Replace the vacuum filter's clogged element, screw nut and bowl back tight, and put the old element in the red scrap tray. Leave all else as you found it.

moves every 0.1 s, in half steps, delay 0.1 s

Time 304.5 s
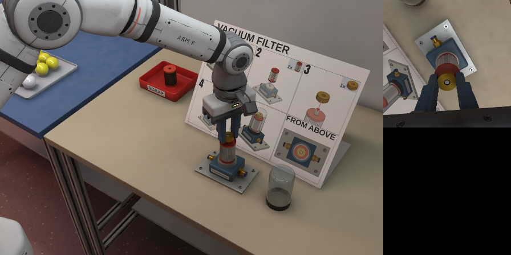C541 R518667427500600500407500463024e445563389

R498502499499620502500
R498502499499620502500
R498500499500620500500
R498500499500620500500
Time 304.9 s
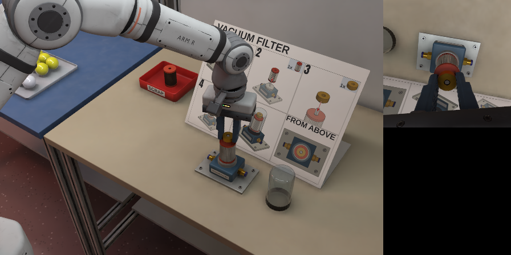C541 R519667426500600500411500546024e445563390

R498500499500620500500
R500500500502620501500
R500500500502620501500
R500500500500620500500
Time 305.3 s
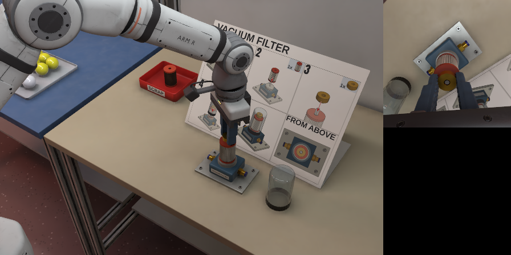C541 R519667426500600500477500597024e445564390

R499500502500620500500
R497500500500620500500
R497500500500618500500
R498500499500618500500
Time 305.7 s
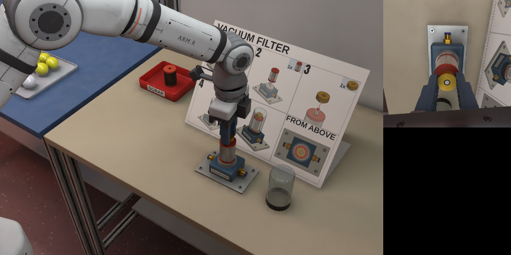C541 R518667426500600500558500581024e446564390

R500500500500620500500
R500500500501620498500
R500502500501620498500
R500502500500620500500
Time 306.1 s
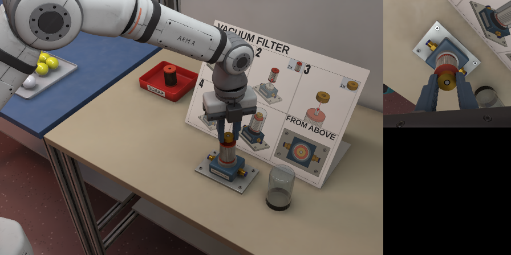C541 R518667426500600500600500509024e446564390

R500500500500620500500
R500500500500612500500
R500500500500572500500
R500500500500528500500
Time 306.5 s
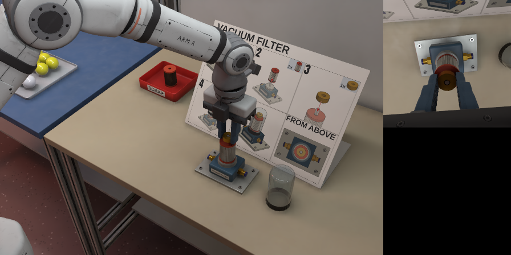C541 R518667426500600500573500432024e446564390

hold
hold
R500500500500494500515
R498502499500482500510
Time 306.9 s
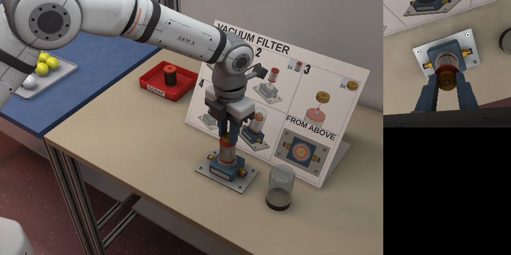C541 R518667426500600500565500424024e446564390

R500500500500444500500
R500498500500406500500
R500498500500386500500
R500500500500382500500
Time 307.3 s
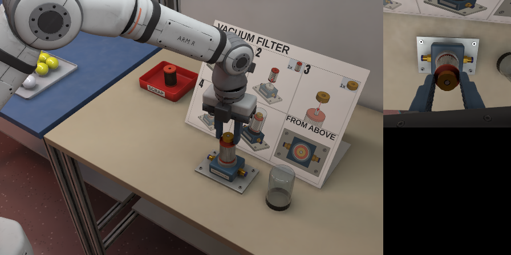C541 R518667426500600500592500462034e446564390

R500500500500382500500
R500500500500382500500
R500500500500382500500
R500500500500382500500
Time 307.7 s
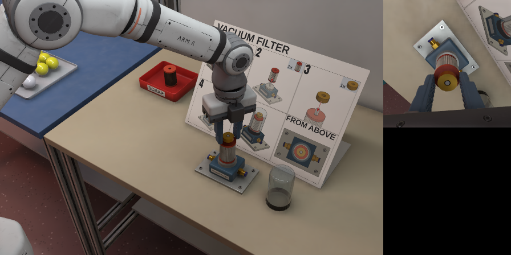C541 R518667426500600500590500544034e446564390

R500500500500382500500
R500500500500382500500
R500500500500382500500
R500500500500382500500
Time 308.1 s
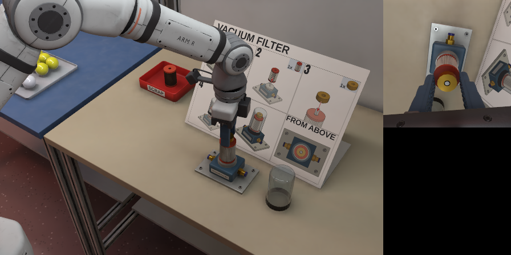C541 R518667426500600500527500596034e445564390

R500500500500382500500
R500500500500382500500
R500500500500382500500
R500500500499382502500
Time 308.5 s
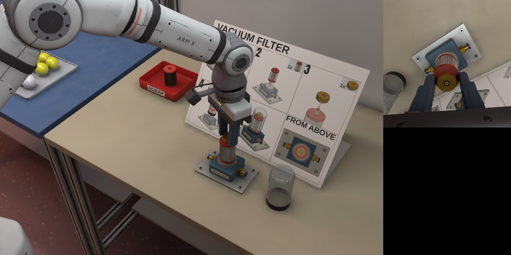C541 R518667426500600500446500584034e446564390

R500500500500382500500
R500500500500382500500
R498498499500382500500
R498498499500382500500
